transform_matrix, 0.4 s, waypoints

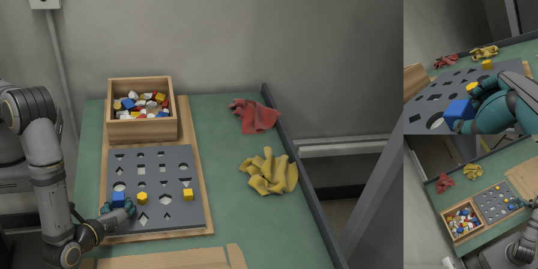R 348 -182 55, 4 91 -41, 100 -4 3, 26, tips 12 21 104, 18 59 105, 3 59 105. Base. Camera 421 -851 897, 15 72 -67, 99 -16 5
matrix: -0.009 0.999 0.045 0.348 0.407 -0.038 0.913 -0.182 0.913 0.026 -0.406 0.055; gripper: 0.026; thumb: 0.012 0.021 0.104; index: 0.018 0.059 0.105; middle: 0.003 0.059 0.105
base: 0.000 0.000 0.000

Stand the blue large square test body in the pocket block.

matrix: -0.008 0.999 0.046 0.348 0.407 -0.038 0.913 -0.181 0.913 0.026 -0.406 0.050; gripper: 0.011; thumb: 0.014 0.031 0.102; index: 0.017 0.054 0.104; middle: 0.004 0.055 0.104
